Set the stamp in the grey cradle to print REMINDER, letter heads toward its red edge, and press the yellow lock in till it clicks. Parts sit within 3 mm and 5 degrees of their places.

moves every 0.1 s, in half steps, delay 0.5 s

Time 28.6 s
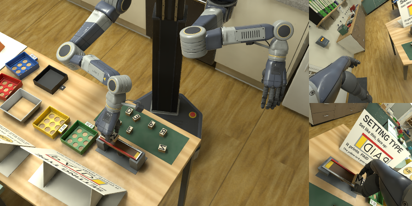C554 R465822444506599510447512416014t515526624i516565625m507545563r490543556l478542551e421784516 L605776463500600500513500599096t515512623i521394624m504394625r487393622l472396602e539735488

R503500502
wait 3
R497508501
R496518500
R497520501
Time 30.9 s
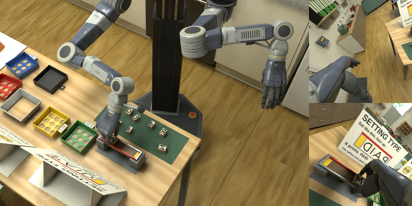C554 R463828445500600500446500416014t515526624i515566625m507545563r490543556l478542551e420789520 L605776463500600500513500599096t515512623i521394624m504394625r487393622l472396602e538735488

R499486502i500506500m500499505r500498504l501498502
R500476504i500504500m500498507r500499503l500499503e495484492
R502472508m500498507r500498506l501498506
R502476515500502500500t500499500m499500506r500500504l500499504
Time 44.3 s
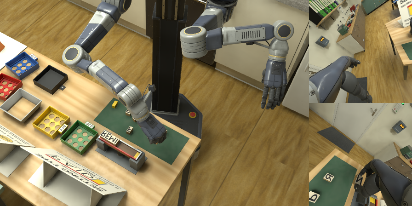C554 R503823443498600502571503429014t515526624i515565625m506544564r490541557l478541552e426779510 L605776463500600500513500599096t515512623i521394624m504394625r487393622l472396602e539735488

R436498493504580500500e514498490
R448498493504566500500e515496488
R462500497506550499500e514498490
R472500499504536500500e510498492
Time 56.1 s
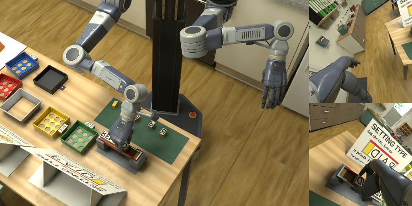C554 R476828436500600500446500416019t516523624i515569625m507544563r490542556l478541551e428781509 L605776463500600500513500599096t515512623i521394624m504394625r487393622l472396602e538735488

R503484514500484500500r500499504l500500502
R504492519500470500500
R503498528500454500500r500500502l501500502e457498530
R505498536500440500500m500500501e447498542
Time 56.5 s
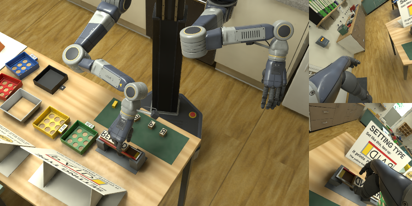C554 R476824436500600500447500415024t516519624i515574626m507544570r490541561l479539555e428779508 L605776463500600500513500599096t515512623i521394624m504394625r487393622l472396602e538735488

R508498543501428498500l500500502e444500552
R510498549501418498500e446500556
R512500552500410500500e449494555
R514498553500406500500e458488547
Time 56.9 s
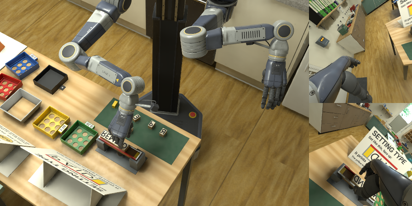C554 R477822440500600500467500406024t516519624i515574626m507544573r490540565l479539558e422779513 L605776463500600500513500599096t515512623i521394624m504394625r487393622l472396602e539735488

R514498553501408498500e466478535
R514498553501410498500e479486522
R512500555501406498500e496506510
R513504558501402498500e509516496
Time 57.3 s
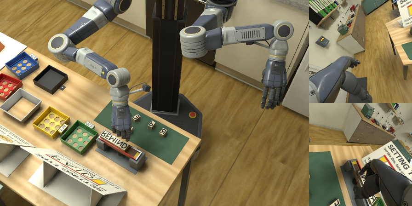C554 R479822450499600500527500404024t516519624i515574626m507544574r490540566l478539559e410778524 L605776463500600500513500599096t515512623i521394624m504394625r487393622l472396602e539735488

R514512556501404498500e518516483
R515520552501408498500e525514471
R512526545503414499500e529512466
R508530543502424501500e530508464
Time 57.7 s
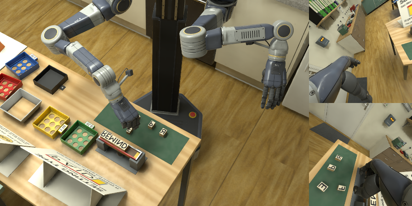C554 R481822462499600500583501445024t516519624i515574626m507544574r490540566l478539559e405776530 L605776463500600500513500599096t515512623i521394624m504394625r487393622l472396602e539735488

R509532539502434501500e528508470
R507532533500444500500e526508474
R506532528500456500500e523508479
R505530522502468501500e520508484
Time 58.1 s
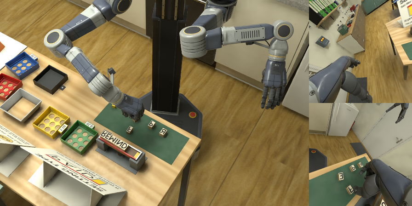C554 R484826473500600499599500511024t516519624i515574626m507544574r490540566l478539559e409779526 L605776463500600500513500599096t515512623i521394624m504394625r487393622l472396602e538735488

R502524515502478501500e515506488
R501518510500486500500
R501512506
R501508503500498500500
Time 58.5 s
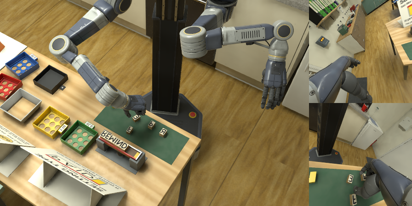C554 R485833480500600499586500552024t516519624i515574626m507544574r490540566l478539559e414781521 L605776463500600500513500599096t515512623i521394624m504394625r487393622l472396602e538735488

hold
hold
hold
R501512503500498500500
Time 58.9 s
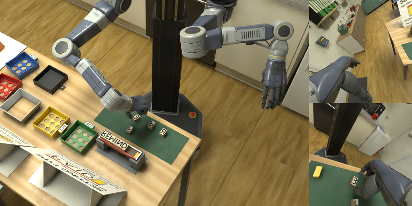C554 R486838482500600500579500562024t516519624i515574626m507544574r490540566l478539559e416782519 L605776463500600500513500599096t515512623i521394624m504394625r487393622l472396602e539735488

R500526504499496502500
R501532503
R502528501
R501516503
hold
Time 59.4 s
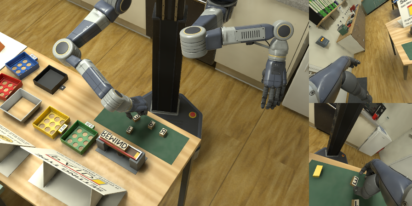C554 R486838482500600500578500562024t516519624i515574626m507544574r490540566l478539559e417783519 L605776463500600500513500599096t515512623i521394624m504394625r487393622l472396602e539735488

hold
hold
Rt500505500i500495500
hold
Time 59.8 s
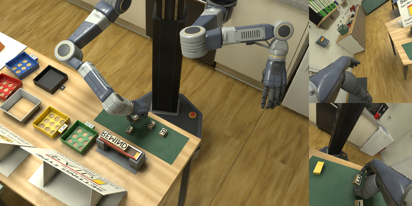C554 R486845482500600500577500563024t516519624i515574626m507544574r490540566l478539559e418786519 L605776463500600500513500599096t515512623i521394624m504394625r487393622l472396602e539735488

Ri500494500
Rt499504500i500494500
Ri500494500
Rt499500500i500498499
Rt501505499i501493498m500500499r500500499l501500499
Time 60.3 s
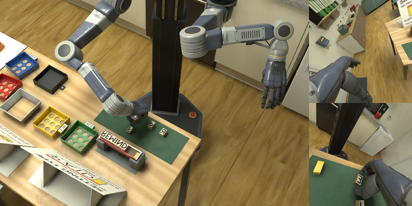C554 R486845482500600500577500563021t516522624i515571626m507544574r490540566l478539559e418786520 L605776463500600500513500599096t515512623i521394624m504394625r487393622l472396602e539735488

Rt501511497i501489496m500500497r500500497l501501498
Rt502515496i502486496l501500497
Rm500500497r500500497l501500497
R502492501m500500497r500500497
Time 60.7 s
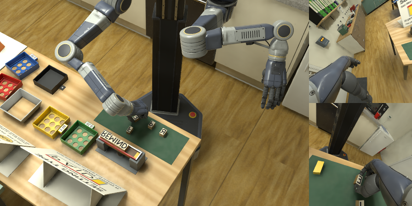C554 R486845483500600500577500563016t515524624i515567626m507544574r490540566l478539559e418786519 L605776463500600500513500599096t515512623i521394624m504394625r487393622l472396602e539735488

R502480501m500500497r500500497l500500498
R500462500500502500500t501514497m500500497r500500497l500500498e494480494
R499442497500506500500e490470494
R498430492500516500500m500500497r500500497l500501498e485470498
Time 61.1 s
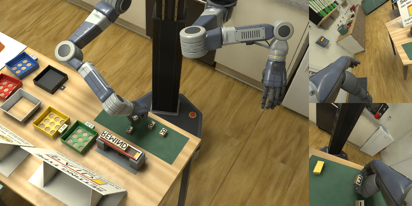C554 R486845482500600500577500563014t515525624i515565625m507544572r490540564l479539557e418786519 L605776463500600500513500599096t515512623i521394624m504394625r487393622l472396602e539735488

R500426486500530500500e481472504
R498434477499546502500m500500497r499501498l500501498e479478511
R499450468499560502500e478482517
R498468458498572503500m500501498l500501499e477488521
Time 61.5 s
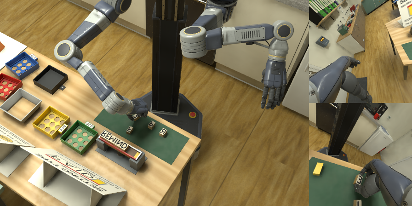C554 R486839482499600500578500562014t516526624i515565625m507544568r491540560l479539554e417782519 L605776463500600500513500599096t515512623i521394624m504394625r487393622l472396602e538735488

R496484450500584504500r500501499e480492520
R495494447500592504500e481490519
R495500445500598504500e486484510
R496500443501600503500r500502499l500501499e493480500
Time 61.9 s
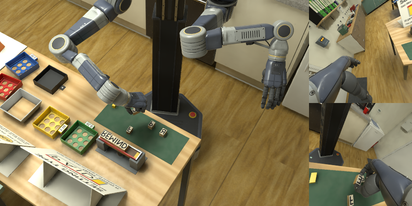C554 R486824477499600500592501538014t516526624i515565625m507544565r490540557l479540552e412776521 L605776463500600500513500599096t515512623i521394624m504394625r487393622l472396602e538735488

R496500443501598503500e509504489
R497500441501596503500e530534479
R498500440502598504500e541530465
R497500441502596504500e544504452
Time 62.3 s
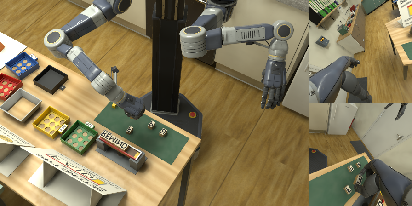C554 R484821466495600502596505474015t516526624i515565625m507545563r490541557l478541551e408773525 L605776463500600500513500599096t515512623i521394624m504394625r487393622l472396602e538735488

R495500445502590504500e550492447
R494500449503584502500e555490447
R496498455502576501500e557490451
R496498465501564503500e556492457
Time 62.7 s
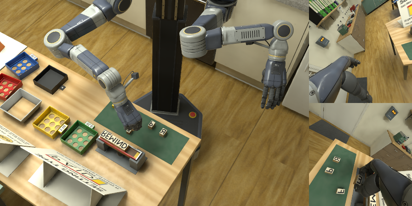C554 R483821453497600507553508416015t516526624i515565625m507545563r490543556l478542550e413777520 L605776463500600500513500599096t515512623i521394624m504394625r487393622l472396602e538735488

R497498472502552501500e547494466
R495500478502542501500e540494473
R495500485502532501500
R496500491500520500500
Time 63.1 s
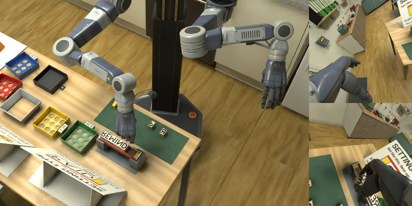C554 R482821441502599511490511401015t516526624i515565625m507545563r490543556l478542550e423775510 L605776463500600500513500599096t515512623i521394624m504394625r487393622l472396602e538735488

R499500494500512500500
R500500500500506500500
hold
R501498503
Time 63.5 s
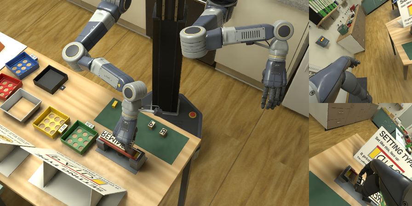C554 R482821434506599511454512412015t516526624i515565625m507545563r490543556l478542550e432773504 L605776463500600500513500599096t515512623i521394624m504394625r487393622l472396602e538735488

hold
hold
R497510501498500499500
R494520501497502498500
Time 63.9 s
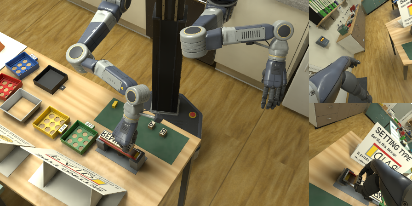C554 R481821433507599510447512416015t516526624i515565625m507545563r490543556l478542550e433773503 L605776463500600500513500599096t515512623i521394624m504394625r487393622l472396602e538735488

R496522502
R499516502
R497510501
R496504500
R495502504496500502500
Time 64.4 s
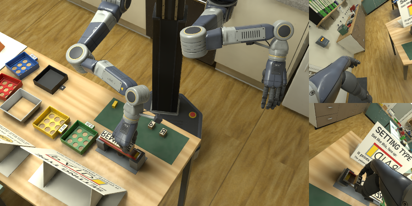C554 R481824433508599509446512416015t516526624i515565625m507545563r490543556l478542550e433775504 L605776463500600500513500599096t515512623i521394624m504394625r487393622l472396602e538735488

R496504510490500505500
R498506511486500508500
R498506511486500510500e493500503
R497502508491500506500
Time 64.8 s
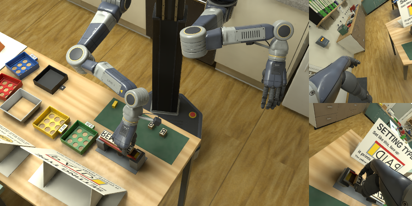C554 R481827432508599509446512417015t516526624i515565625m507545563r490543556l478542550e433776504 L605776463500600500513500599096t515512623i521394624m504394625r487393622l472396602e538735488

hold
hold
hold
R501500503t501507499i501493499
